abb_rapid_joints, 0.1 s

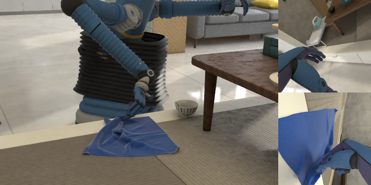R joints 61 110 -71 118 33 -78 73, 365 -879 31, -55 -47 -69, 65 -76 0, 0, tips 16 28 144, 15 43 143, 6 36 75, -9 34 64. L joints 121 21 -58 114 62 -116 76, 703 -28 427, 0 0 -100, -100 0 0, 116, tips 15 27 139, 23 -111 142, 6 -111 142, -10 -112 137. Torso joints 10. Camera 992 -2520 749, -31 90 -32, 94 33 2
T_ROB_R: MoveAbsJ [61.0,110.1,-70.7,118.1,33.1,-78.4,72.9], vmax, fine, tool0;
T_ROB_R: g_MoveTo 0.0;
T_ROB_R: Set_thumb [16.4,27.8,144.3];
T_ROB_R: Set_index [15.1,42.9,142.9];
T_ROB_R: Set_middle [6.3,35.6,75.2];
T_ROB_R: Set_ring [-8.8,33.6,63.6];
T_ROB_L: MoveAbsJ [120.7,21.4,-58.3,113.5,62.4,-115.7,76.1], vmax, fine, tool0;
T_ROB_L: g_MoveTo 116.2;
T_ROB_L: Set_thumb [15.2,26.8,138.8];
T_ROB_L: Set_index [23.0,-110.9,142.2];
T_ROB_L: Set_middle [6.0,-110.9,142.1];
T_ROB_L: Set_ring [-10.5,-111.6,137.4];
Set_torso [10.1];

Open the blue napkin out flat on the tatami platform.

T_ROB_R: MoveAbsJ [59.7,106.9,-68.2,118.4,31.1,-85.2,70.3], vmax, fine, tool0;
T_ROB_R: Set_thumb [15.2,33.3,144.3];
T_ROB_R: Set_index [16.1,36.9,140.3];
T_ROB_R: Set_middle [6.9,35.0,72.4];
T_ROB_R: Set_ring [-8.8,33.6,63.7];
